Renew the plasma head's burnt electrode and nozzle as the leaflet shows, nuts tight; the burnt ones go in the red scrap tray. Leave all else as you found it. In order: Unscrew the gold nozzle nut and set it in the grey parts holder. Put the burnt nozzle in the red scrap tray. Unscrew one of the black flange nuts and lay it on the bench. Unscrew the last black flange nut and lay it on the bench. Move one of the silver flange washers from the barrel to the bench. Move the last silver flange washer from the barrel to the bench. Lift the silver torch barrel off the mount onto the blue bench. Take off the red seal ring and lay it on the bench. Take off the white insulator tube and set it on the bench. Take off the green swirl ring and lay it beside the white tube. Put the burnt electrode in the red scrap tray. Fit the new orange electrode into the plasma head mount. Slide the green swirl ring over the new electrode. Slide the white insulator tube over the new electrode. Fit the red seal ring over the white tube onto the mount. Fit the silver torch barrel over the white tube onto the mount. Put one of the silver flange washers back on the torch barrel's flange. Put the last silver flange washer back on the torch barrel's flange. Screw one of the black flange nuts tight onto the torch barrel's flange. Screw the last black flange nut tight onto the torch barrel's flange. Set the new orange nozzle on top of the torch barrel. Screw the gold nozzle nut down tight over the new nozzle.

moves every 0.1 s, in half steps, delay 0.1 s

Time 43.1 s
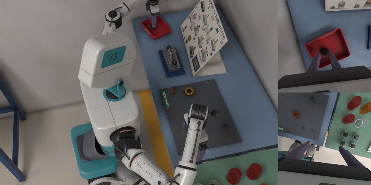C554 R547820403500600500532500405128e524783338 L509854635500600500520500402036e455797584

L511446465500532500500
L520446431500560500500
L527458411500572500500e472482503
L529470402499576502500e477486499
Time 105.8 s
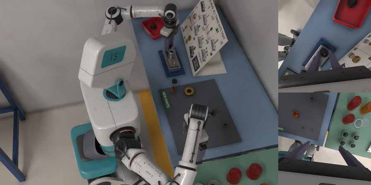C554 R547820403500600500532500405128e524783338 L531846575500600500554500584035e457788582

L500500500500592500500
L500502500500608500500e500502500
L500502500500610500500
L501500498500610500500
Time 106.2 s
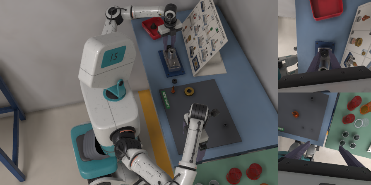C554 R547820403500600500532500405128e524783338 L531846575500600500594500534035e457789582

L500500500500610500500
L500500500498610499500e499502502
L500500500500610500500
L500500500501610498500
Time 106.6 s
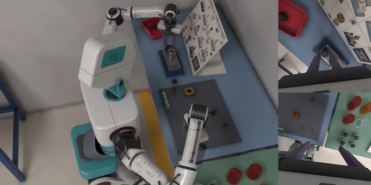C554 R547820403500600500532500405128e524783338 L531846575500600500593500462035e457790582

L500500500500610500500
L499500502500610500500
L500500500500610500500e500500500
L500500500500610500500
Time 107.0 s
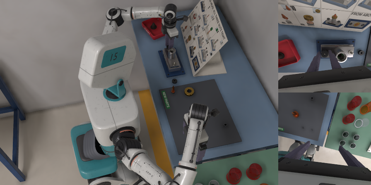C554 R547820403500600500532500405128e524783338 L531846575500600500524500403035e457792582

L500498500500610500500
L500500500500608500500
L500500500500608500500
L500502500499610502500e500500500
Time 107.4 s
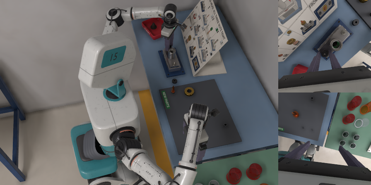C554 R547820403500600500532500405128e524783338 L531846575500600500453500412035e457792583

L500500500499610502500
L500498500500610500500
L500500500500610500500
L500500500500610500500
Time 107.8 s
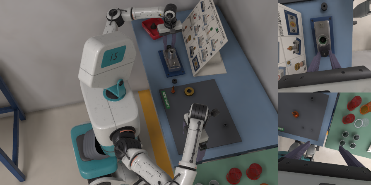C554 R547820403500600500532500405128e524783338 L531846575500600500401500485035e458793583

L500500500500610500500e500500500
L500500500500610500500
L500500500500610500500
L500502500500610500500
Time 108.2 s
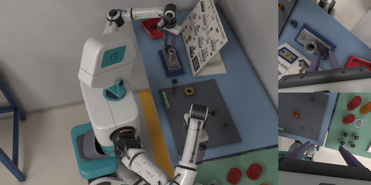C554 R547820403500600500532500405128e524783338 L531846575500600500423500564035e458794583

L500500500500602500500
L500500500500572500500
L500500500500538500465e501494498
hold
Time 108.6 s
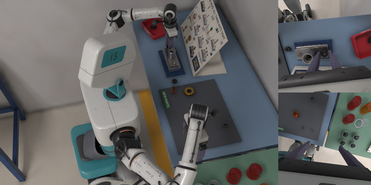C554 R547820403500600500532500405128e524783338 L531846575500600500473500596035e458795583

L500498500500502500500
hold
hold
L500500500500500500500
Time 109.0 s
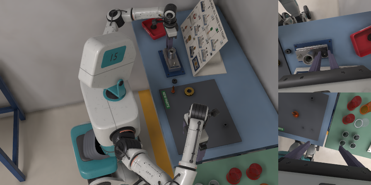C554 R547820403500600500532500405128e524783338 L531846575500600500479500598027e458794583

L500500500500492500500
L502500501500454500500
L502500501500412500500
L502500501500394500500
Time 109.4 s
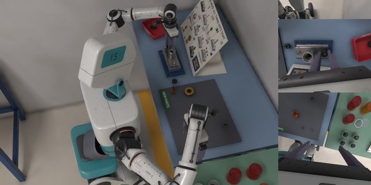C554 R547820403500600500532500405128e524783338 L531846575500600500457500590027e458794583

L500500500500390500500
L500500500500390500500e498490499
L500500500500390500500
L500500500500390500500
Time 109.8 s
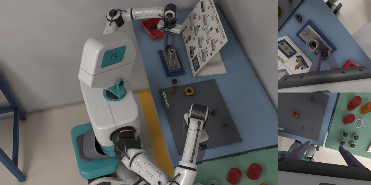C554 R547820403500600500532500405128e524783338 L531846575500600500408500539027e458794583

L500500500500390500500
L500500500500390500500
L500500500500390500500e498492499
L500500500500390500500
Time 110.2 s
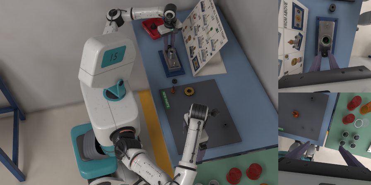C554 R547820403500600500532500405128e524783338 L531846575500600500414500448027e458793583

L500500500500390500500
L500500500500390500500
L500500500500390500500e501494498
L500500500499390502500
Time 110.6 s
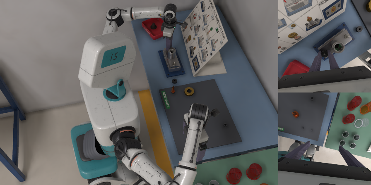C554 R547820403500600500532500405128e524783338 L531846575500600500481500402027e457792583

L500500500499390502500
L500500500500390500500e500488497
L500500500500390500500
L500500500500390500500
